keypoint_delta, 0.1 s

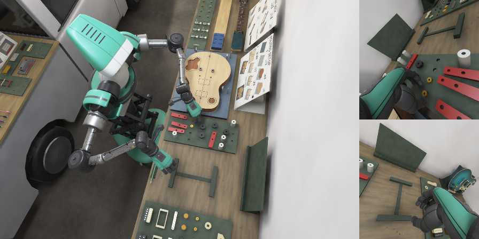R -143 1096 287, 0 100 1, 79 1 -61, 28, tips 15 25 124, 21 68 125, 4 69 125, -12 69 122, -27 71 109. L -15 1265 609, -1 100 0, -60 -1 80, 29, tips 15 -26 124, 24 -70 125, 7 -70 125, -10 -41 65, -21 -39 59. Base. Camera 1303, -7 90 43, 100 8 0

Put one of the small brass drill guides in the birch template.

R500500500496500502503500497t500500501i499500500m500500500r500501500l500501500 L499517500503501495498501503t500497500i500501500m500502500r500501500l501500500 B500500500
